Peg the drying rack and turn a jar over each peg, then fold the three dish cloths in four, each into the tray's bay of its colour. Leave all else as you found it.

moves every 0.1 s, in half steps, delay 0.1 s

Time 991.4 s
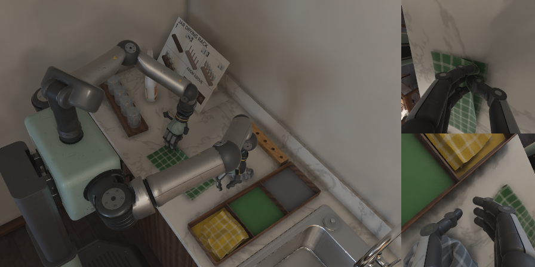C550 R548842464472593475404472501020t500480645i523518647m500518647r477518647e532740425 L490849519474593473569537562000t500507646i523503645m500492649r477502645e443744546

R497498498
hold
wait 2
R491490492501506498500t500497500i500504500m500503500r500503500 Lt500494497i500497501m500508497r500498501
R485480487501512494500t500493500i500507500m500507500r500507500e511476467 L500498500t500507499i500484502m500495498r500485502
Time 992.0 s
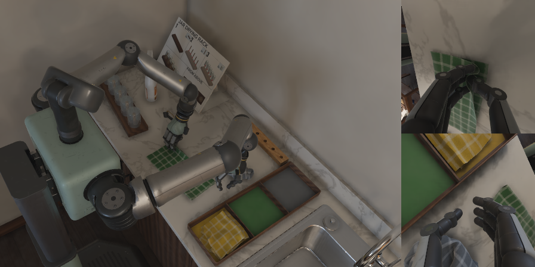C550 R547842464472593475404472501020t500480645i523518647m500518647r477518647e532740425 L490849519474593473569537562000t500507646i523503645m500492649r477502645e443744546

R477470480502518488500t500490500i500510500m500510500r500510500e515460449 L502498501t500521500i500475502m500480498r500471502
R470462476503524483500t500488500i500511500m500512500r500511500 L502498501t500523500i500473501m500476498r500468501
R468460475504526484500t500488500i500512500m500512500r500512500 L502498501t500523500m500479499
R465464476503528486500t500488500i500512500m500512500r500512500 L501498503i500484499r500488499
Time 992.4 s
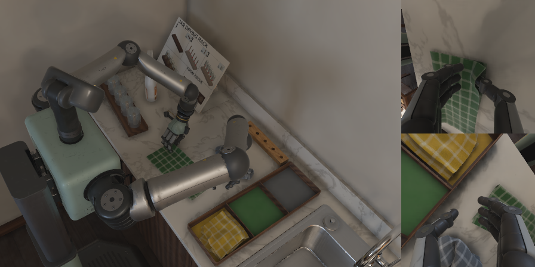C550 R543835460479596481403481515041t500470645i523528647m500529647r477528647e536732413 L491849520474593473569537562032t500524646i523480647m500474647r477475647e444744545

R464472475504528489500t500491500 L501498503i500490500m500496500
R459478475504528489500 L503498504t500507500
R456484475506528490500 L506490506t500506500
R454486476506528490500 L507482508501500498500t500506500
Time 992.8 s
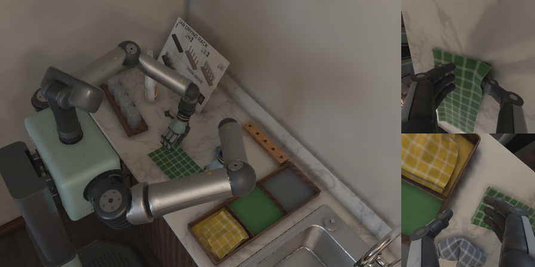C550 R535829455485598488407490535060t500461645i523538647m500538647r477538647e539729398 L492848520474593473569537562049t500533645i523468647m500467647r477467647e444744545

R453488474505530491500 L506474506502500497500t500502500
R451488473505530491500 L503472502503500495500t500499500
R452488475505528491500 L503472502506500494500
R452490475505528491500e499492469 L502474501506500494500
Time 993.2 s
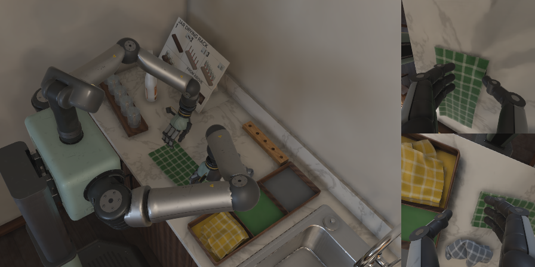C550 R525827450490599496417494555061t500460645i523538647m500539647r477538647e540729386 L494843522477594475570534563051t500536645i523467647m500467647r477467646e443741545

R453490474505530491500e494482478 L502476501506500494500
R455490475505528491500e492472482 L500480500504500493500
R463490479504522493500 L500484500503500495500
R474492485503516495500 L498488499
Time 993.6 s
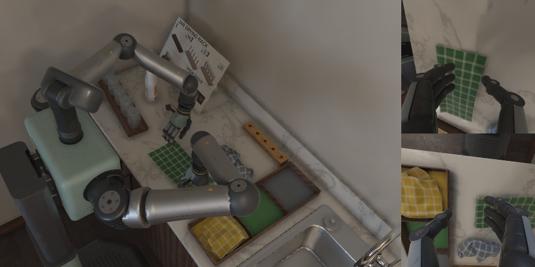C550 R516825445497600501430497571061t500460645i523538647m500539647r477538647e539726380 L495839522481596478571528564051t500535645i523467647m500467647r477467646e441737547

R486496492501508498500
hold
hold
hold
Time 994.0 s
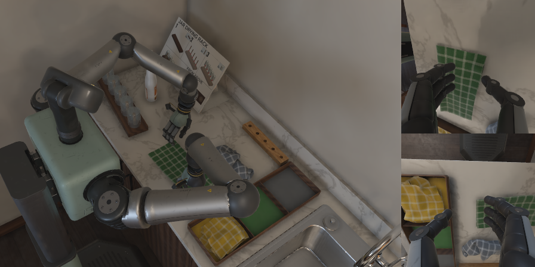C550 R514824443499600502434498575061t500460645i523538647m500539647r477538647e539725379 L495838522482596479572528564051t500535645i523467647m500467647r477467646e440736547

hold
hold
L497498501
L497498501
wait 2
B500498495
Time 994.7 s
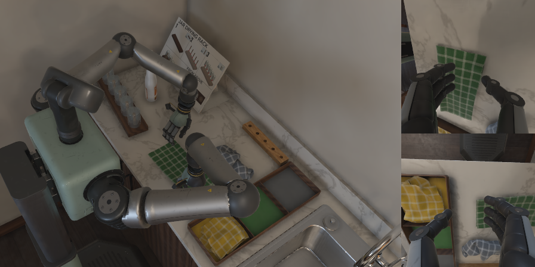C550 R514824444498600502433498575061t500460645i523538647m500539647r477538647e539725379 L495838522482596479572528564051t500535645i523467647m500467647r477467646e440736547

B498493481
B496488464
L500496491503500499500 B495484452
B495483452
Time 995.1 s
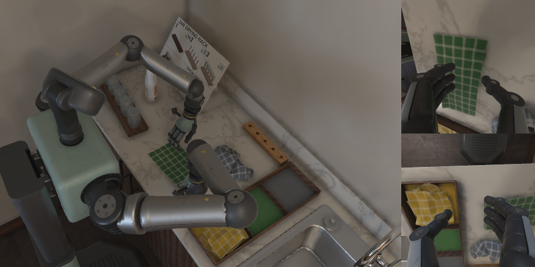C550 R516824433499600501439498579061t500460645i523538647m500539647r477538647e537725369 L503838513480596480576528559051t500535645i523467647m500467647r477467646e448736542

B495485460
B497492478
hold
hold
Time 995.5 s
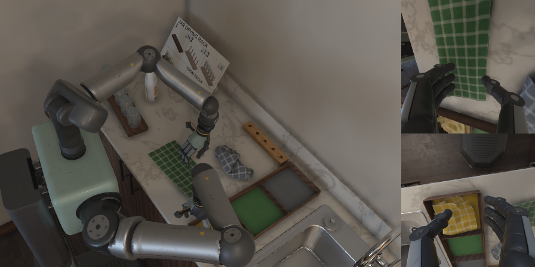C550 R519825414499600503447497585061t500460645i523538647m500539647r477538647e532725348 L513837495478596484582527551051t500535645i523467647m500467647r477467646e463736531

hold
hold
hold
hold
